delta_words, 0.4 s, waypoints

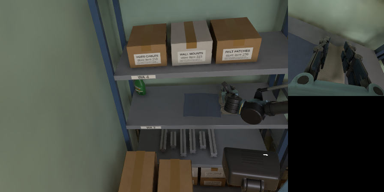R 404 880 1088, 19 37 91, 97 -20 -12, 39. Camera 958, -8 62 78, 99 12 0

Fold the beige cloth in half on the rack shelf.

R left 11 down 32 away 61 tipaway 1 cw 2 tipleft 9
